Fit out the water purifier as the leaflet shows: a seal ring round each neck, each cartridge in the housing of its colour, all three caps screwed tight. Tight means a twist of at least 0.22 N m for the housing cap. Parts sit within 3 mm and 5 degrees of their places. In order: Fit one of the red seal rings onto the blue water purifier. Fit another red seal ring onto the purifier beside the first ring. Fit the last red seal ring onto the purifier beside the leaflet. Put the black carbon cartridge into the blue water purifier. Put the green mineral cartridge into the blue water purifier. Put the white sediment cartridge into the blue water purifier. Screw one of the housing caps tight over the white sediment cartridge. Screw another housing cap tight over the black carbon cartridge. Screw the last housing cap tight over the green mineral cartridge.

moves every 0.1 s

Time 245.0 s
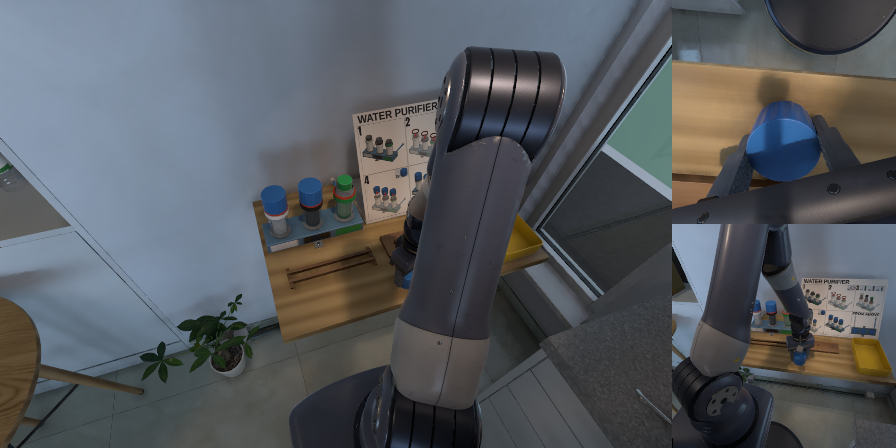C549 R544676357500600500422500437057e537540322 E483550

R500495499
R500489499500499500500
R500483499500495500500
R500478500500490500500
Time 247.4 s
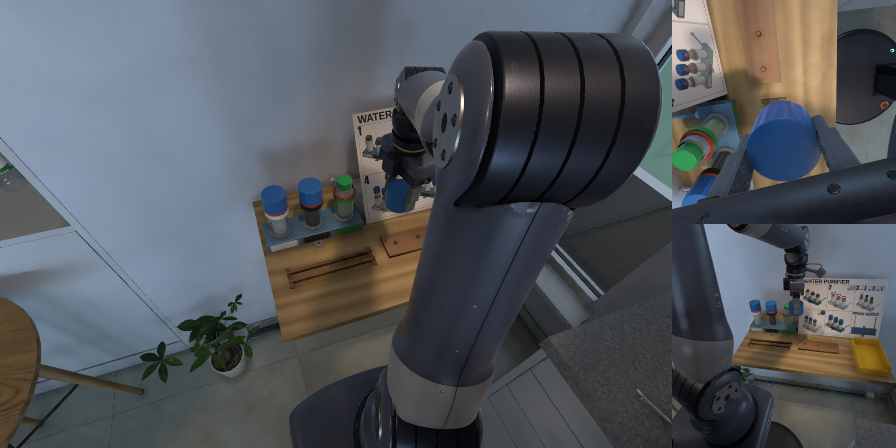C549 R532621372500600500551500414057e528527295 E483550

R482498522501482501500
R482498521501482501500
R481498521500482500500
R481497521500482500500
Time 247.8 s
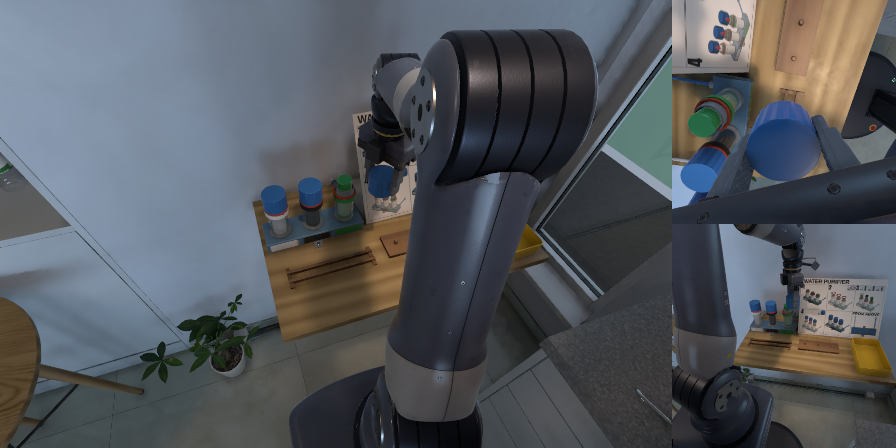C549 R523620382500600500573500432057e526530303 E483550

R482497521500482500500
R482498521501482500500
R482500521501482501500
R482500522500481501500
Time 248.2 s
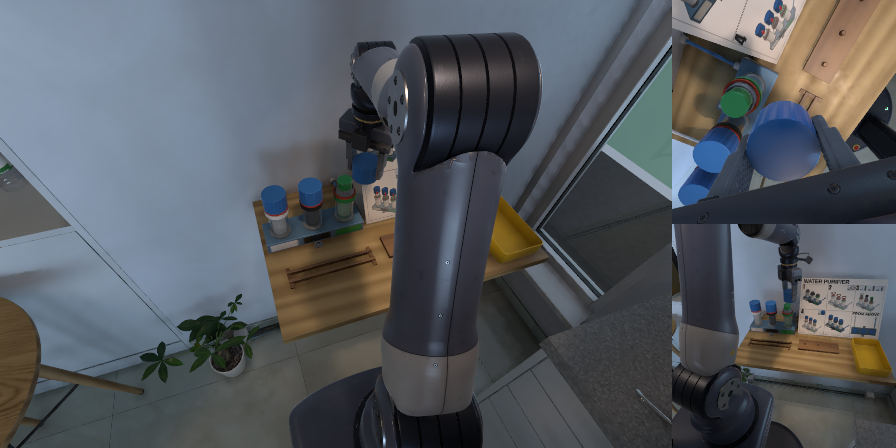C549 R516619390500600500587500451057e523534312 E483550

R483502521500481500500
R483505520501482500500
R485510518501482500500
R487516516500483500500
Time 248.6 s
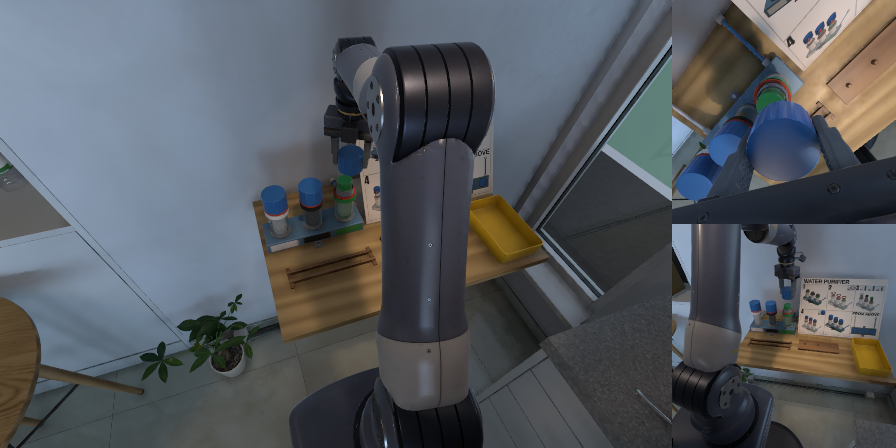C549 R508622400500600500598500482057e520539320 E483550

R492522510500489500500
R497526503500495501500
R500524499
R502519499501500500500
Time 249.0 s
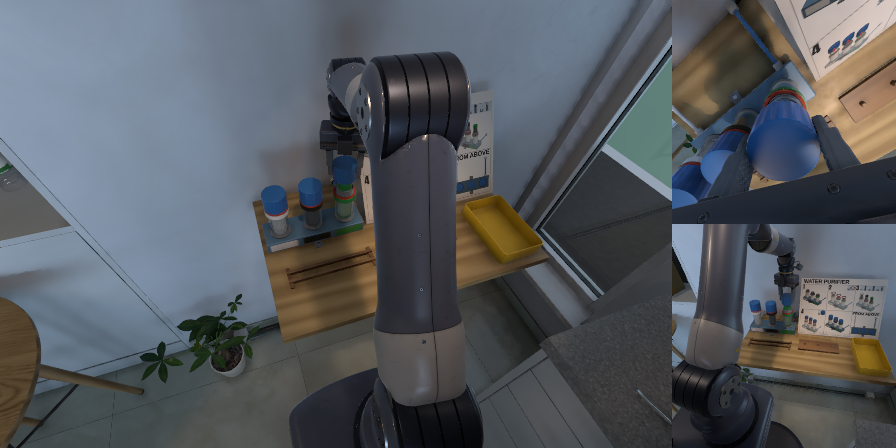C549 R506632403500600499600500492057e518543326 E483550

R501513499
R501509499
R501505499
hold
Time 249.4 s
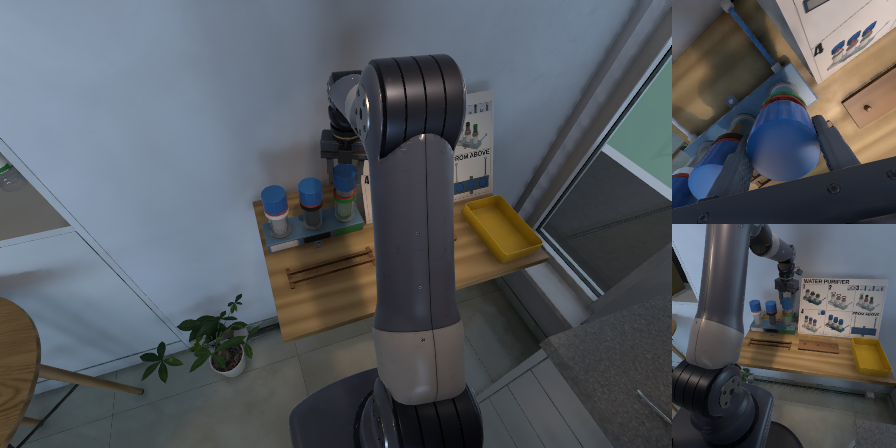C549 R506637403500600500600500492057e518544327 E483550

hold
hold
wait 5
R500501498
R500502498
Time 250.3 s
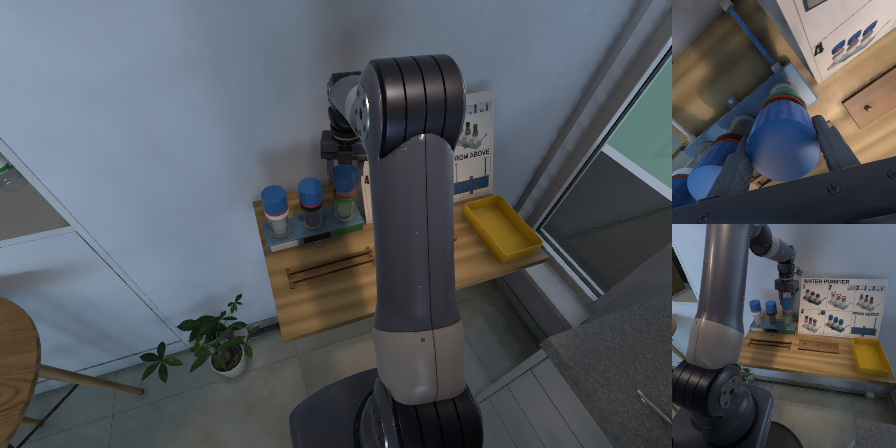C549 R506638403500600500600500492057e518544327 E483550

R500503498
R501505498
R501506498
R500505499
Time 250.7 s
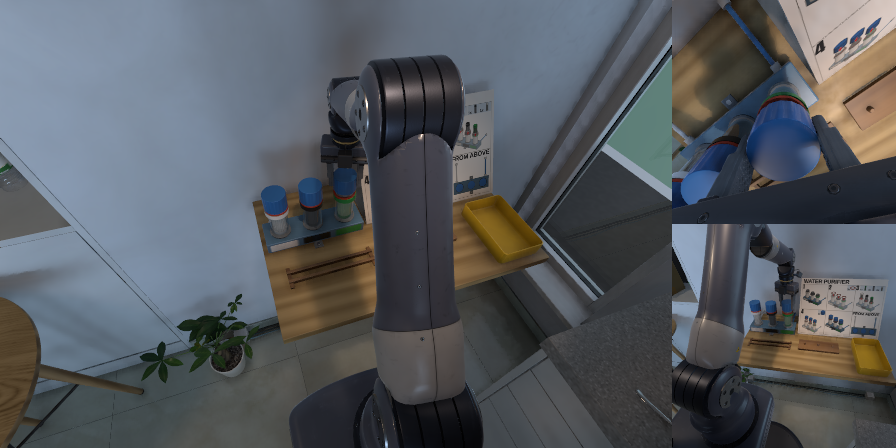C549 R506640403500600500600500492057e518544327 E483550

R500503499
R500502499
R500503499
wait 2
R500503499500507500500
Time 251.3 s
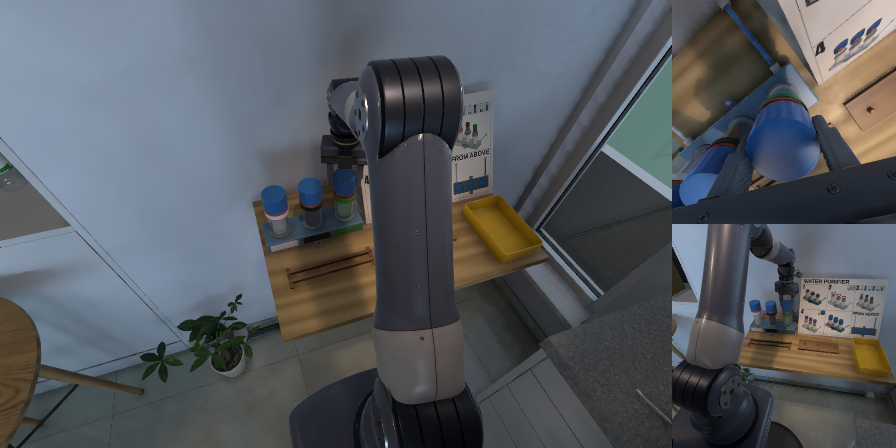C549 R506641403500600501600500492057e518545328 E483550

R499503499500514500500
R499503499500517500500
R499503498500518501500
R500503498500519501500
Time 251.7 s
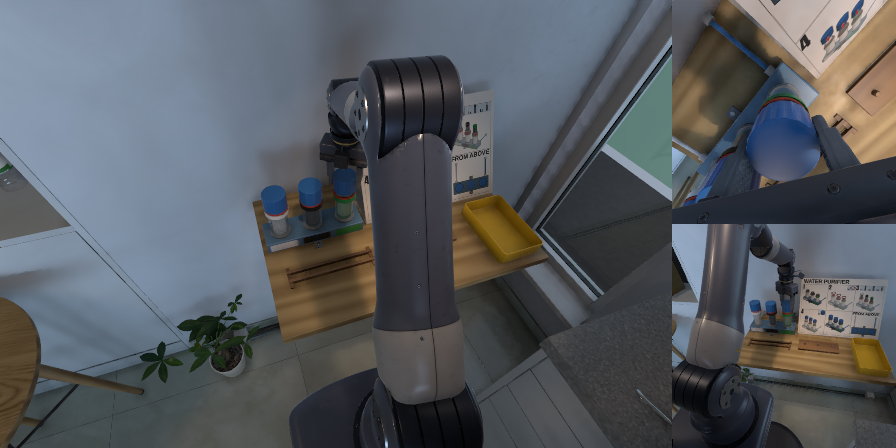C549 R506641403500600501595500469057e518544328 E483550

R500503498499521500500
R500503498499524500500
R500503498500526501500
R500503498500529500500
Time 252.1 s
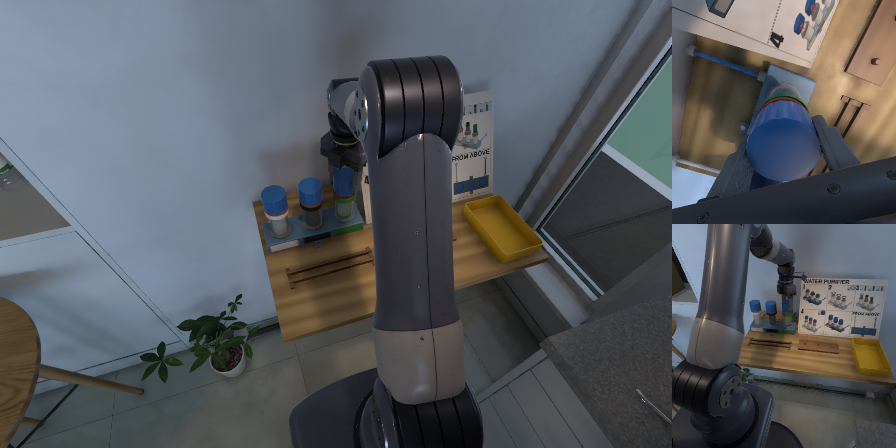C549 R506641403500600501579500438057e518544328 E483550

R500503498499533500500
R500503498499538501500
R500503498500541500500
R501503498500542500500
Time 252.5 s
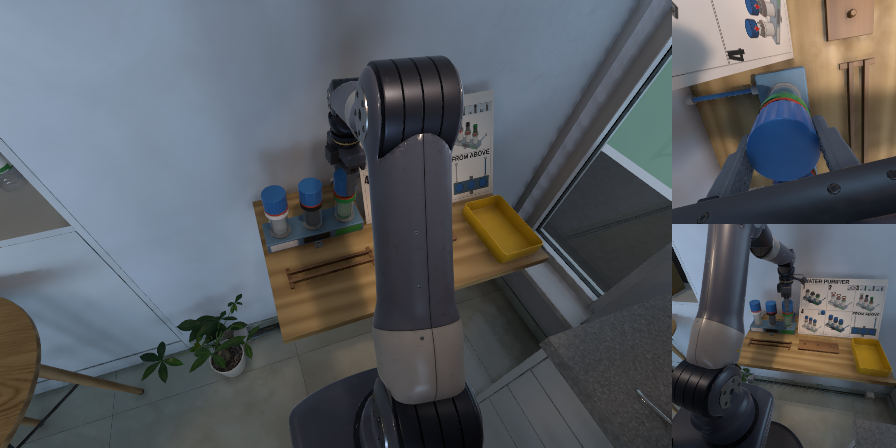C549 R506641403500600501535500406057e518545328 E483550

R501502498500543500500
R501502497500543500500
R501502497500542500500
R501502497500543500500
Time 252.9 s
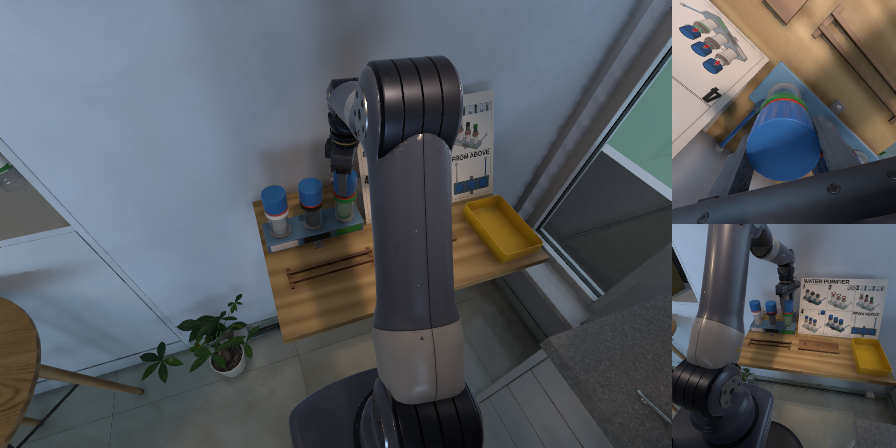C549 R506641403500600500472501404057e518545328 E483550

R501502497500542501500
R500502497500542501500
R500502496499543500500
R501502496499542500500
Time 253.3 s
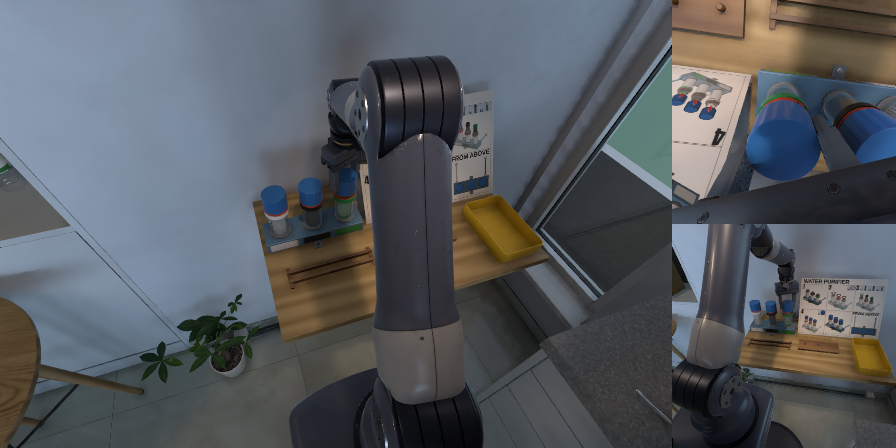C549 R506641403500600501425501434057e518545328 E483550

R500502496499543500500
R500502496499543500500
R500502496499543501500
R500502496499542501500
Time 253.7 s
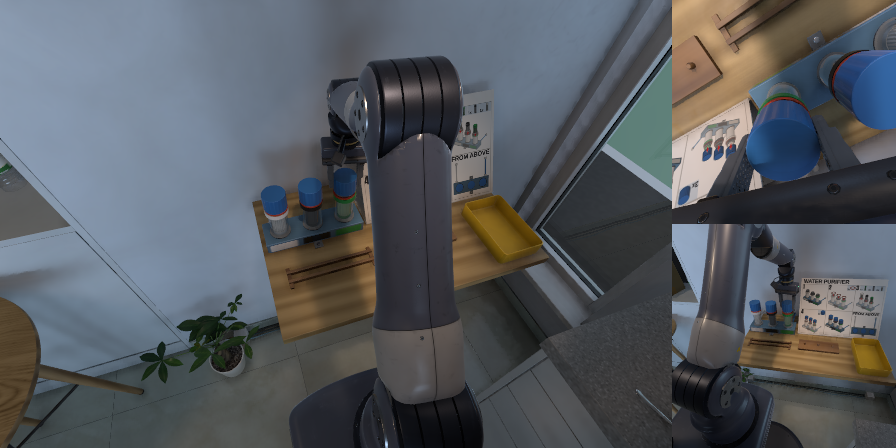C549 R506641403500600500400500492057e518545328 E483550

R500502496499542501500
R499501496500542501500
R499501496500543501500
R499501496500543501500
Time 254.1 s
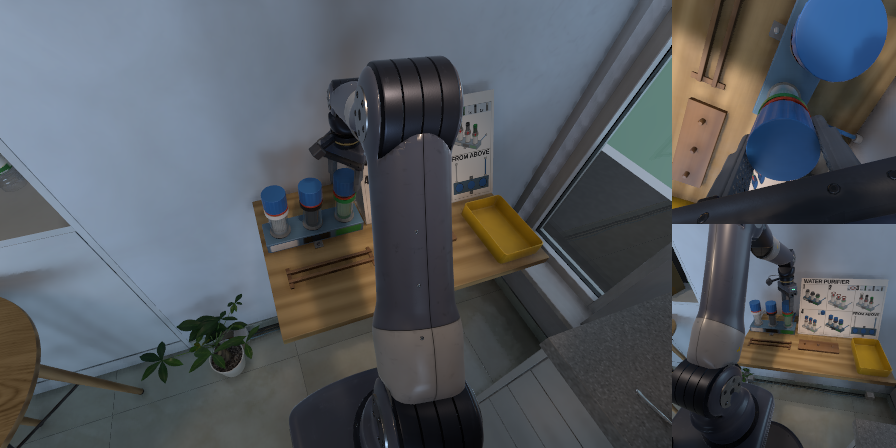C549 R506641403500600500419500559057e518545328 E483550

R499501496500543501500
R499501497500543501500
R499501497500542501500
R498501497500542500500
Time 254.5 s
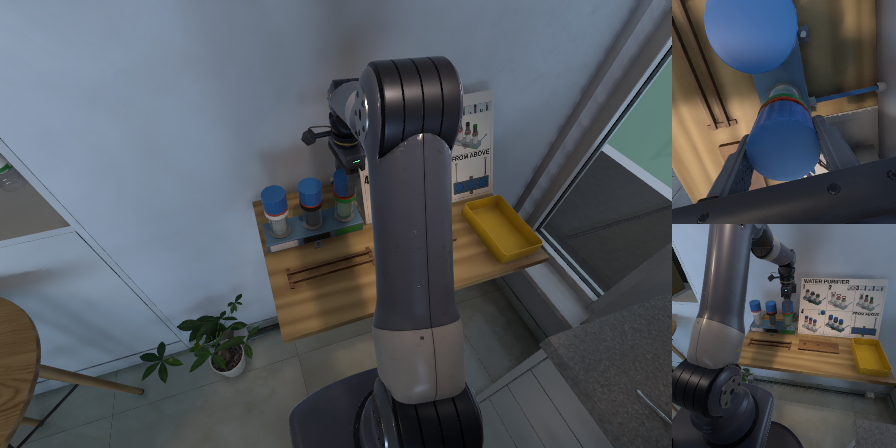C549 R506641403500600500471500596057e518545328 E483550

R498501497500542500500
R498501497500542500500
R498501498500543500500
R498501498500543500500
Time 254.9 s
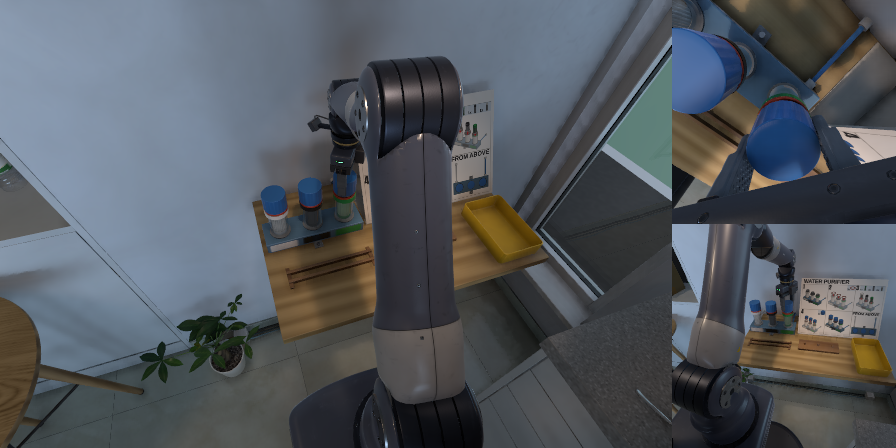C549 R506641403500600500534500594057e518545328 E483550

R498501498500541500500
R499501498500538500500
R499501498500534500500
R499501498500528500500
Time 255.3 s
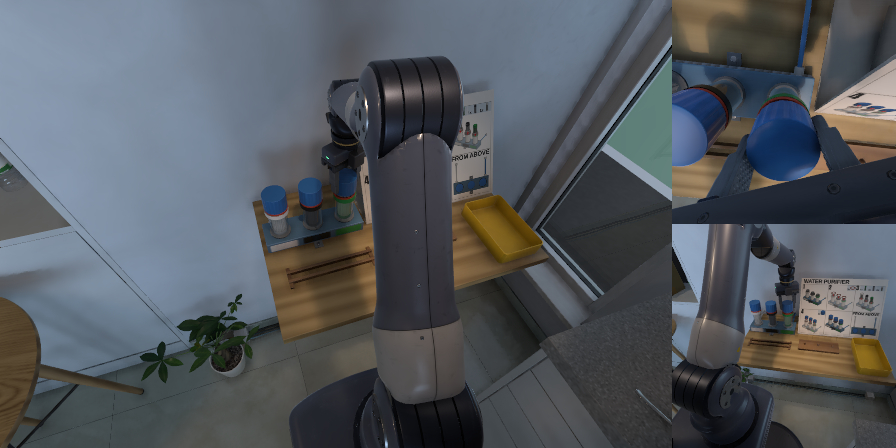C549 R506641403500600500580500560057e518545328 E483550

R499500499500522500500
R499500499500518500500
R499500499500514500500
R499500499500508500500
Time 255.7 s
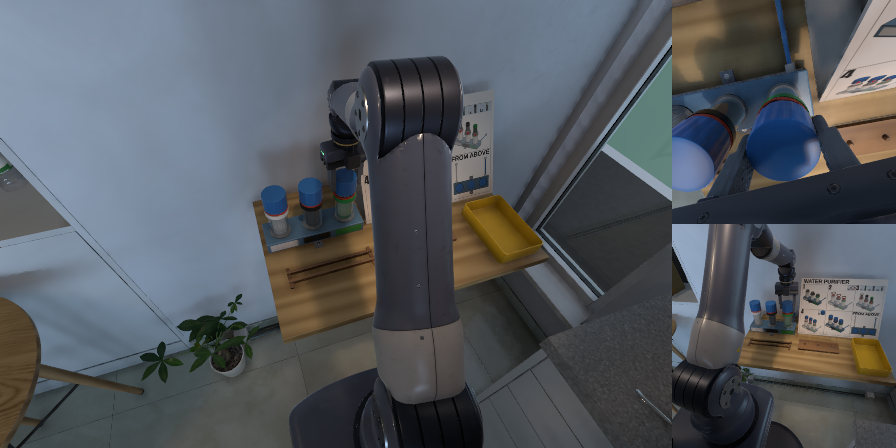C549 R506641403500600500593500536057e518545328 E483550

R499500499500503500500
hold
hold
R499501499500500500514
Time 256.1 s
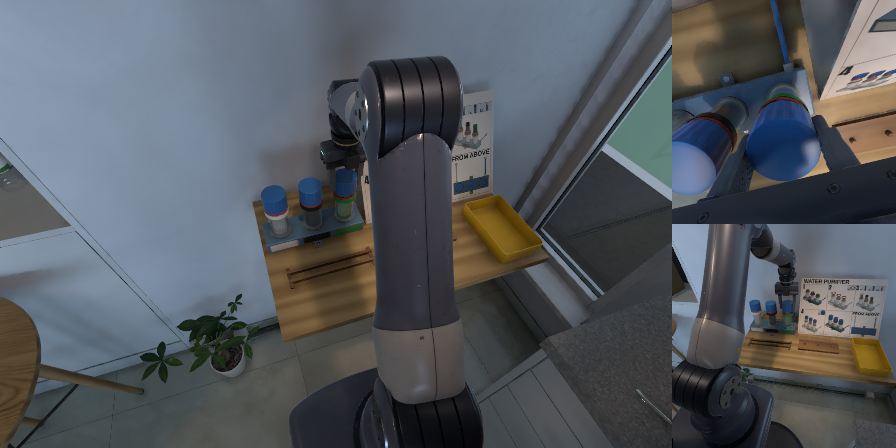C549 R506641403500600500594500534057e518545328 E483550

R499501499500500500513
hold
hold
R501499499500489500500
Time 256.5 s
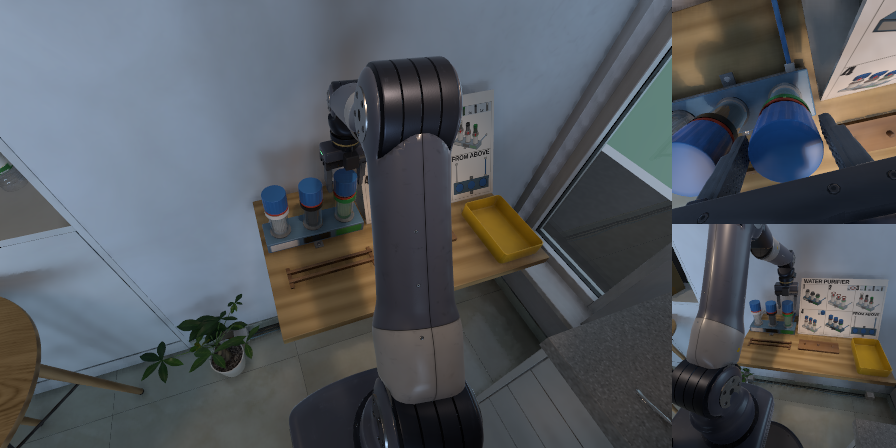C549 R506642403500600500593500536070e518545328 E483550

R501499499500468500500
R500499499500453500500
R500499499500449500500
R501499499500449500500
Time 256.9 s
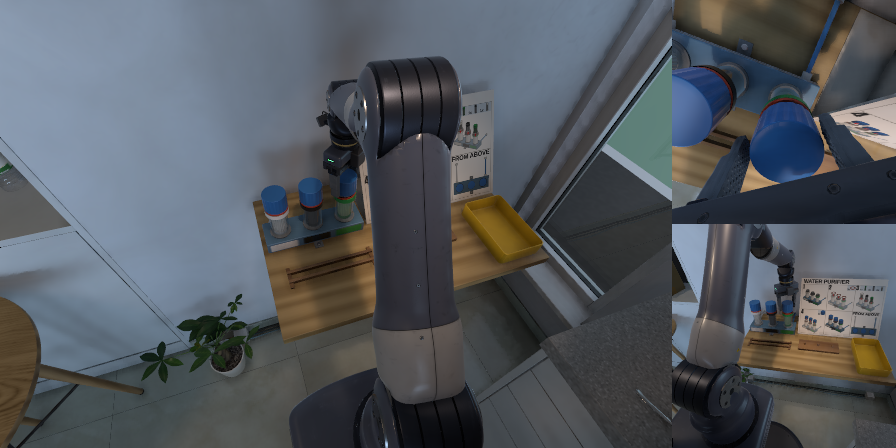C549 R506642403500600500549500587070e518545328 E483550

R501499499500449501500
R500499499500449501500
R500499499501448500500
R501499499501449500500
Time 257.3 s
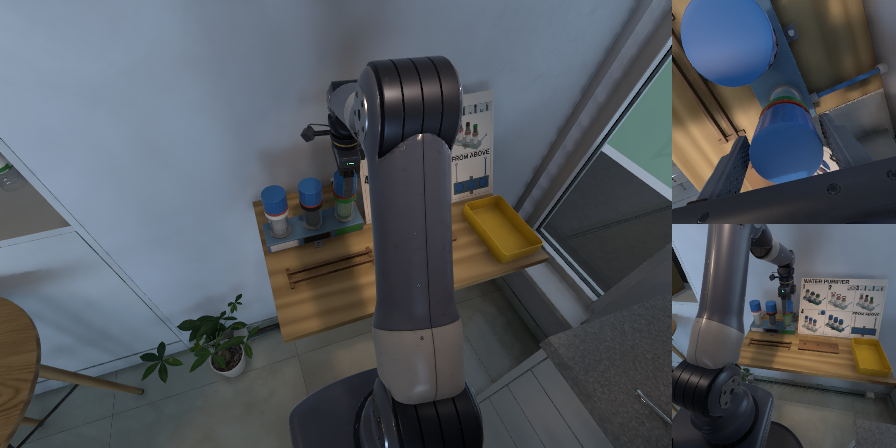C549 R506642403500600500483500599070e518545328 E483550

R501499499500449500500
R501500500500448500500
R500500500500449500500
R500499499500449500500
